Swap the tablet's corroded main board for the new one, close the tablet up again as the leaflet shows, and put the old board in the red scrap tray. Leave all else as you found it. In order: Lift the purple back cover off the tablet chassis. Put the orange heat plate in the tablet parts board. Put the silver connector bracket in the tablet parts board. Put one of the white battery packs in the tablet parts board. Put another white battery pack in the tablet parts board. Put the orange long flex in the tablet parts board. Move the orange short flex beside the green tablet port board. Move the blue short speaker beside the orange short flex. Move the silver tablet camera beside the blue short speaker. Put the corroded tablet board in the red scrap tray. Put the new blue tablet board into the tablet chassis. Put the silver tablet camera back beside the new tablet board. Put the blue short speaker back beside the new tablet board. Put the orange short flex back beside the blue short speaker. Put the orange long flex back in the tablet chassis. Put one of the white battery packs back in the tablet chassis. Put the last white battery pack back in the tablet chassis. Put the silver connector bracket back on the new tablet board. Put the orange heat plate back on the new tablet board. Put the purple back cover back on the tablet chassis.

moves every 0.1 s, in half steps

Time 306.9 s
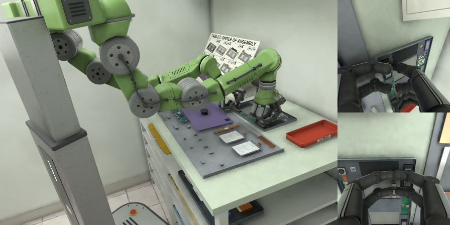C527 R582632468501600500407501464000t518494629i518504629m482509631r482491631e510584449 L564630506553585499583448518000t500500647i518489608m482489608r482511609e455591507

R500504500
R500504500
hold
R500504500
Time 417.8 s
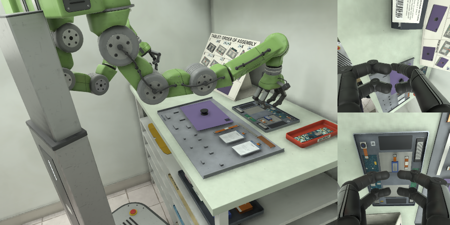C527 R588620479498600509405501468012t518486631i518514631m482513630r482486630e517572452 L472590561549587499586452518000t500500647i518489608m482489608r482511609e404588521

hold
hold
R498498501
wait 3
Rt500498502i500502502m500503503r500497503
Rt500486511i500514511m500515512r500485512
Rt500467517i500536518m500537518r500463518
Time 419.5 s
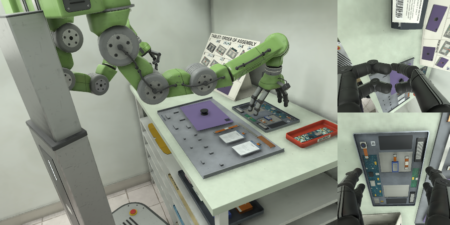C527 R589620479498600509405501468122t519431647i518570647m482570647r482429647e517572452 L472590561549587499586452518000t500500647i518489608m482489608r482511609e404588521

Rt500511500i500489500m500488500r500511500
R494502500t500508499i500490499m500489499r500510499
R492502501t500505499i500490499m500489499r500510499
R492504501t500504500i500490500m500489500r500511500
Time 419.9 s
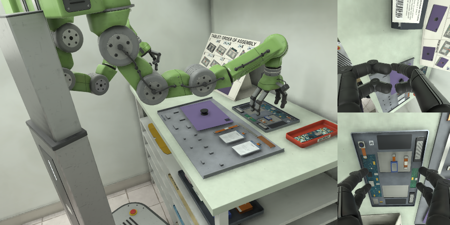C527 R588621479498600509405501468098t519442647i518556647m482555646r482444646e517573452 L472590561549587499586452518000t500500647i518489608m482489608r482511609e404588521

R492504503t500505500i500488500m500488500r500512500
R492506503t500507500i500488500m500487500r500512500
R494506500t500508500i500489500m500488500r500512500
R494506500t500508500i500488500m500488500r500512500
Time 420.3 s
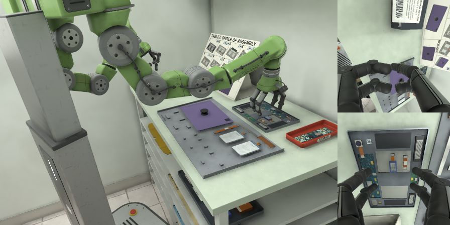C527 R587622479498600509405501468077t519450647i518543647m482541646r482458647e516574452 L472590561549587499586452518000t500500647i518489608m482489608r482511609e404588521

R494508500t500508500i500488500m500488500r500512500
R494510500t500509500i500488500m500488500r500512500
R496508499t500509500i500488500m500488500r500512500
R497506499t500510500i500488500m500488500r500512500
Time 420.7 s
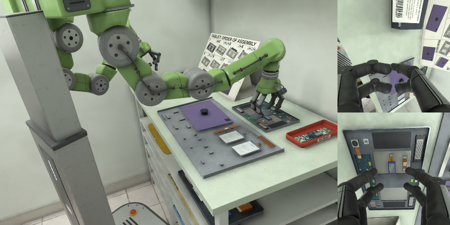C527 R586625479498600509405501468052t519461647i518529647m482527647r482472647e515575452 L472590561549587499586452518000t500500647i518489608m482489608r482511609e404588521

R497506499t500512500i500488500m500488500r500512500
R497508499t500512500i500488500m500488500r500512500
R498506501t500512500i500488500m500490500r500512500
Rt500513500i500494500m500495500r500506500
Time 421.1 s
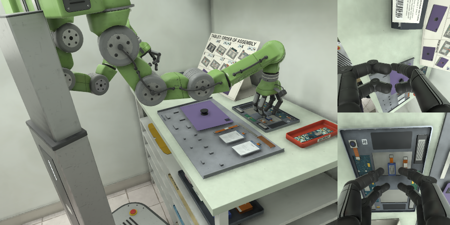C527 R586626479498600509405501468023t519476647i518515647m482514647r482485647e515576452 L472590561549587499586452518000t500500647i518489608m482489608r482511609e404588521

Rt500513500i500495500m500496500r500505500
Rt500502499i500496499m500497499r500503499
Rt500503498i500490497m500491497r500509497
Rt500504500i500499500m500499500r500501500
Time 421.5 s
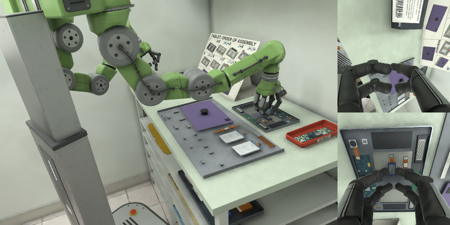C527 R586626479498600509405501468009t519483646i518508646m482508645r482491645e515576452 L472590561549587499586452518000t500500647i518489608m482489608r482511609e404588521

Rt500505499i500497499m500497499r500503499
Rt500507498i500494497m500495497r500506497
Rt500502501i500503501m500503501r500497501
Rt500501500i500499500m500499500r500501500
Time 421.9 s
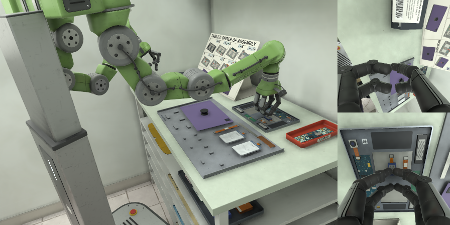C527 R586626479498600509405501468001t519490646i518507645m482508645r482492645e515576452 L472590561549587499586452518000t500500647i518489608m482489608r482511609e404588521

R498498501t500498502i500506502m500504502r500496502
R499500503502498499500r500497501
R497502503t500499501
R498504501500500500500
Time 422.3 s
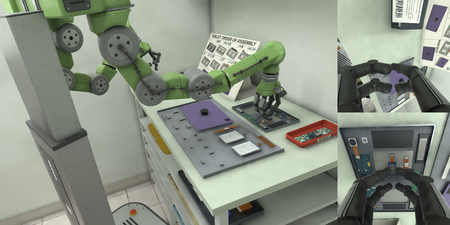C527 R586627480498600509405501468007t519488647i518511646m482511646r482489646e515576452 L472590561549587499586452518000t500500647i518489608m482489608r482511609e404588521

R498504501
R498504501
R498504501
hold
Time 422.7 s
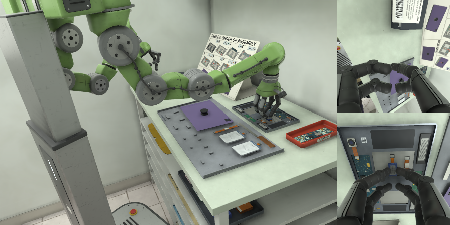C527 R587628480498600509405501468007t519488647i518511646m482511646r482489646e515577452 L472590561549587499586452518000t500500647i518489608m482489608r482511609e404588521

R497502499
hold
hold
R498498501
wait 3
R497498499t500506500i500496500m500496500r500505500
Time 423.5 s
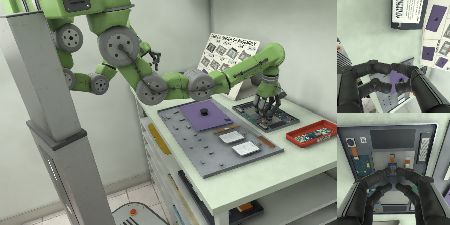C527 R587629480498600509405501468007t519488647i518511646m482511646r482489646e515577452 L472590561549587499586452518000t500500647i518489608m482489608r482511609e404588521

hold
R497500499t500506500i500496500m500496500r500505500
Rt500501500i500501500m500495500r500505500
Rt500505498i500494498m500495498r500505498
Rt500508496i500488495m500490495r500510495
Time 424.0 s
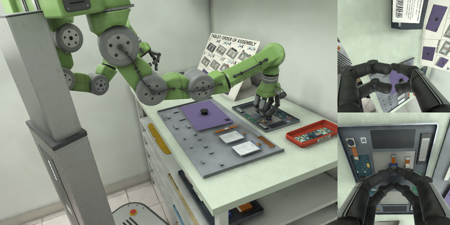C527 R587629480498600509405501468002t519493647i518510647m482506646r482494646e515577452 L472590561549587499586452518000t500500647i518489608m482489608r482511609e404588521

Rt500511494i500484492m500486492r500514492
R496500499m500487493
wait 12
R497494499e504506501
R499486503
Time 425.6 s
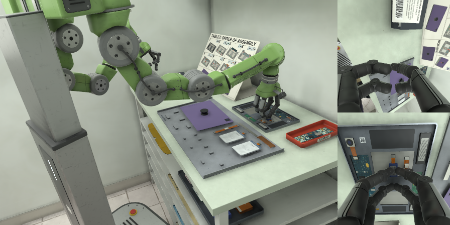C527 R586628480498600509405501468002t519492647i518510647m482506646r482495646e515578452 L472590561549587499586452518000t500500647i518489608m482489608r482511609e404588521

R500478513
R501472525
R504482541
R508490552
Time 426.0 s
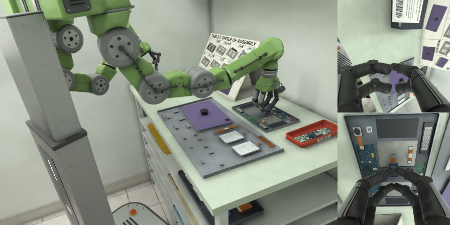C527 R587625486498600509405501468002t519492647i518510647m482506646r482495646e517575455 L472589561549587499586452518000t500500647i518489608m482489608r482511609e404588521

R508498559
R507498559
R507498559502498499500
R505498562
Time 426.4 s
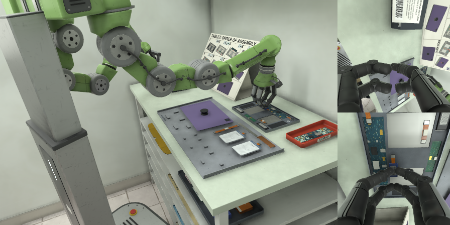C527 R590625499497600509406500467002t519492647i518510647m482506646r482495646e521571461 L473590561549587499586452518000t500500647i518489608m482489608r482511609e404588521

R503498563
R503498563
R505498562
R507498561
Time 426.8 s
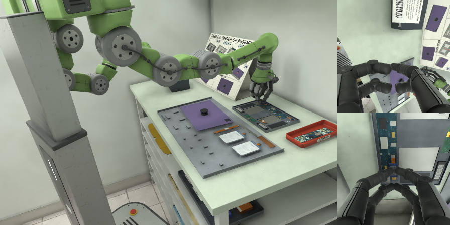C527 R591625512497600509406500467002t519492647i518510647m482506646r482495646e524565469 L472590561549587499586452518000t500500647i518489608m482489608r482511609e404588521

R506502553
R507506542
R502510523
R498508507
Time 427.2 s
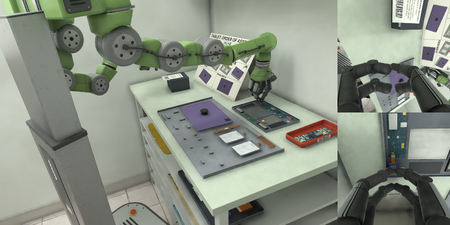C527 R592627519497600509406500467002t519492647i518510647m482506646r482495646e528555475 L472590561549587499586452518000t500500647i518489608m482489608r482511609e404588521

hold
R497500497
hold
hold
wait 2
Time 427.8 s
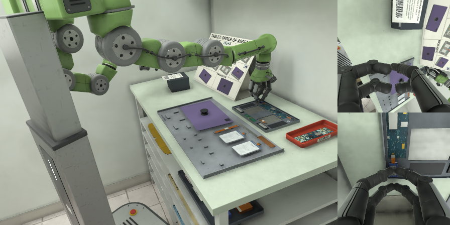C527 R593628519497600510406501467002t519492647i518510647m482506646r482495646e528556475 L472590561549587499586452518000t500500647i518489608m482489608r482511609e404588521

hold
R494496496
hold
hold
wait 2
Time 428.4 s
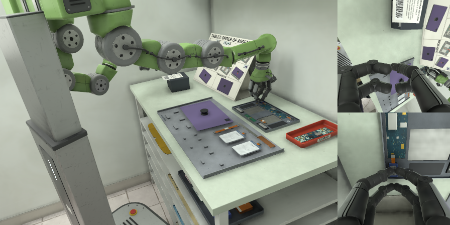C527 R592628519497600510406501467002t519492647i518510647m482506646r482495646e528557475 L472590561549587499586452518000t500500647i518489608m482489608r482511609e404588521

R497500499
hold
hold
R496498499
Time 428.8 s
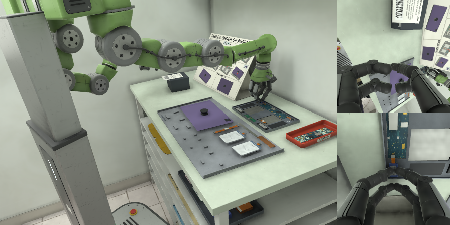C527 R593628519497600510406501467002t519492647i518510647m482506646r482495646e528556475 L472590561549587499586452518000t500500647i518489608m482489608r482511609e404588521

hold
hold
R497500497
hold
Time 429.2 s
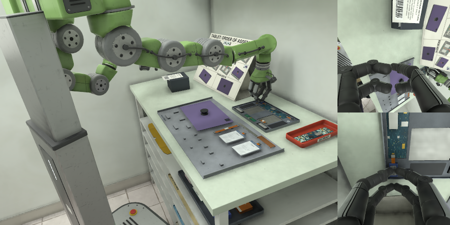C527 R593628519497600510406501467002t519492647i518510647m482506646r482495646e528555475 L472590561549587499586452518000t500500647i518489608m482489608r482511609e404588521

hold
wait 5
R495498498
R495500498
hold
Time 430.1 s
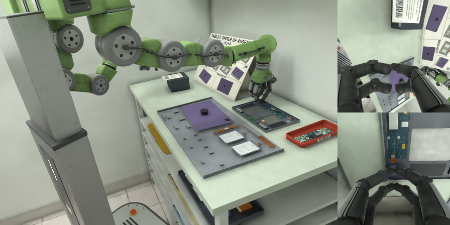C527 R593629519497600510406501467002t519492647i518510647m482506646r482495646e528555475 L472590561549587499586452518000t500500647i518489608m482489608r482511609e404588521

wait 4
R495498498
hold
R495500498
hold
hold
R495502498
hold
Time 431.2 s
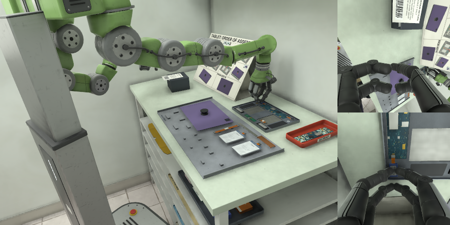C527 R593629519498600510406501467002t519492647i518510647m482506646r482495646e528555475 L472589561549587499586452518000t500500647i518489608m482489608r482511609e404588521

R495504498
hold
hold
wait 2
R497498499
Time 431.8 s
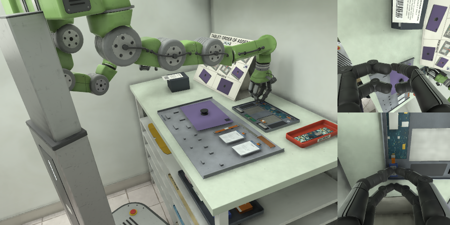C527 R593629519498600509406501467002t519492647i518510647m482506646r482495646e528555475 L472590561549587499586452518000t500500647i518489608m482489608r482511609e404588521

hold
hold
R495498498
hold
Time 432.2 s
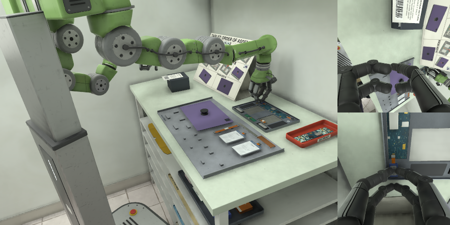C527 R593629519497600509406501467002t519493647i518510647m482506646r482495646e529554475 L472590561549587499586452518000t500500647i518489608m482489608r482511609e404588521

hold
Rt500510496i500485494m500489495r500511495
Rt500504497i500491496m500496497r500504497
Rt500498499i500498499m500503500r500497500
Rt500496500i500501500m500506501r500494501
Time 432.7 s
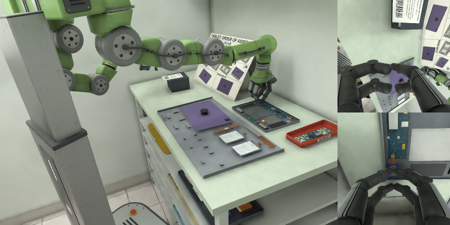C527 R593629519497600509406501467002t519491646i518510646m482507645r482493646e528555475 L472589561549587499586452518000t500500647i518489608m482489608r482511609e404588521

Ri500502500m500505501
hold
hold
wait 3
R497496497t500498500
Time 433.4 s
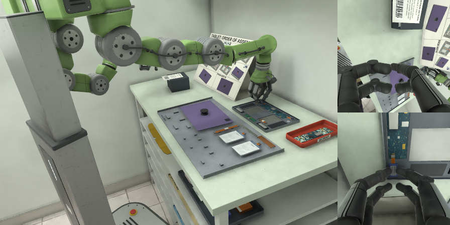C527 R593629519497600510406501467006t519489646i518512646m482512646r482489647e528555475 L472590561549587499586452518000t500500647i518489608m482489608r482511609e404588521

R497494497
R497492497
R495488498t499499501
R495488498t500501500
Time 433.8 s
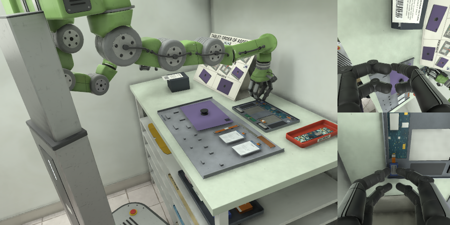C527 R593627519498600510406501467008t518487647i518512646m482512646r482489647e528555475 L472590561549587499586452518000t500500647i518489608m482489608r482511609e404588521

Rt500501500
hold
hold
R494488489499500498500e492528495
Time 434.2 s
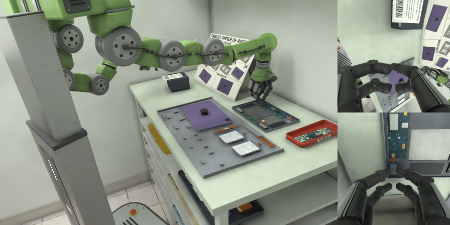C527 R593627519498600509406501467007t518488647i518512646m482512646r482489647e528555475 L472590561549587499586452518000t500500647i518489608m482489608r482511609e404588521

R491478476497500499500
R487478453496500499500
R488480436493500498500
R486490426493502498500
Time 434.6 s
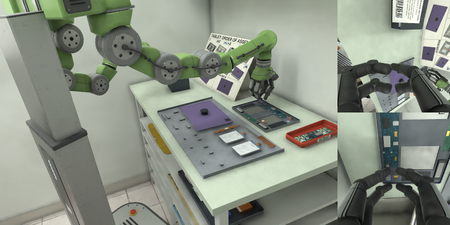C527 R591623509499600506406502467007t518488647i518512646m482512646r482489647e525565470 L472590561549587499586452518000t500500647i518489608m482489608r482511609e404588521

R485494424493502498500
R485498423491500499500
R485498424491500499500
R488498438494500500500
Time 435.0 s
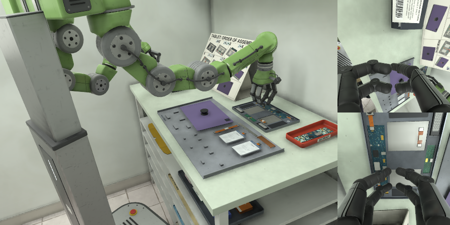C527 R589623494501600502405502468007t518488647i518512646m482512646r482489647e520573463 L472590561549587499586452518000t500500647i518489608m482489608r482511609e404588521

R493498458
R496498478496500501500
hold
hold
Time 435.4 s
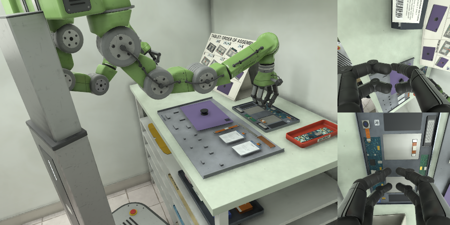C527 R589623490500600500405500468007t518488647i518512646m482512646r482489647e519574460 L472590561549587499586452518000t500500647i518489608m482489608r482511609e404588521

R497498499
hold
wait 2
R500498500
hold
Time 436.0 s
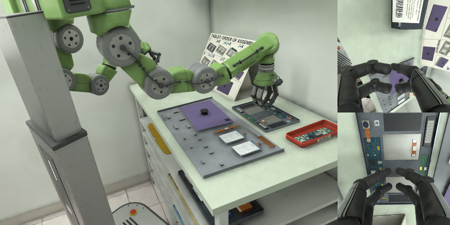C527 R589623490500600500405500468007t518488647i518512646m482512646r482489647e519574460 L472589561549587499586452518000t500500647i518489608m482489608r482511609e404588521

hold
hold
hold
Rt500491503i500509503m500509503r500491503
Rt500471506i500529506m500529506r500471506
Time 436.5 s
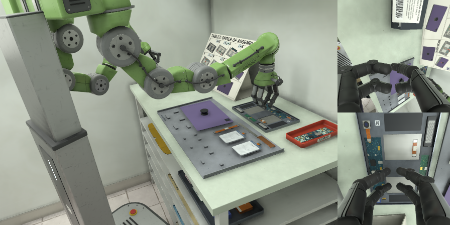C527 R589623490500600500405500468016t518484648i518516648m482516648r482484648e519574460 L472589561549587499586452518000t500500647i518489608m482489608r482511609e404588521

Rt500455504i500549503m500549503r500451503
Rt500450497i500552497m500552497r500448497
Ri500537494m500538494r500462494
Rt500480495
